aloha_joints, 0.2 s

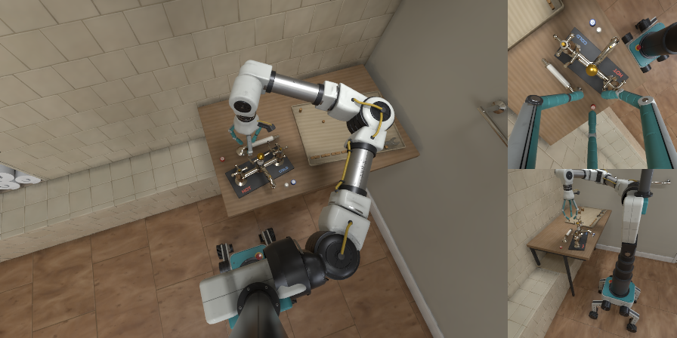R joints 101 43 -84 104 -83 99 129, 482 -121 1011, 1 0 -100, -39 92 0, 38, tips 0 -26 199, 22 13 200, -22 13 199. Torso joints 317. Base. Camera 85 -23 1816, 34 -11 -93, -30 -95 0
[1.757, 0.756, -1.469, 1.816, -1.452, 1.724, 2.245, 0.22, 0.000, -0.026, 0.199, 0.022, 0.013, 0.200, -0.022, 0.013, 0.199, 0.317, 0.000, 0.000, 0.000]

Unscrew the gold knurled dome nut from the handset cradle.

[1.761, 0.860, -1.463, 1.907, -1.434, 1.741, 2.373, 0.22, 0.000, -0.026, 0.200, 0.022, 0.012, 0.200, -0.022, 0.013, 0.200, 0.317, 0.000, 0.000, 0.000]
